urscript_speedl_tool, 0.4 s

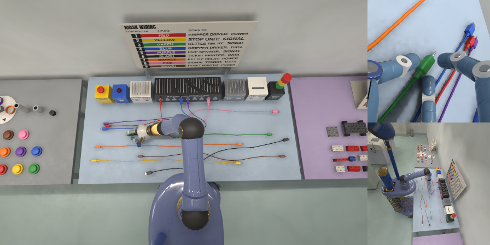R -306 1242 259, -81 59 -1, -31 -40 86, 26, tips 0 -21 146, 18 10 146, -18 10 146. Base. Camera 1264, 0 97 26, 100 0 0

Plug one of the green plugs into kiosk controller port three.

speedl(in_tool([-0.005, -0.003, 0.021, 0.00, 0.00, 0.00]), a=5)
rq_move(225)
set_thumb([0.000, 0.021, -0.001])
set_index([-0.017, -0.010, 0.000])
set_middle([0.017, -0.010, 0.000])
set_base([0.000, 0.000, 0.000])
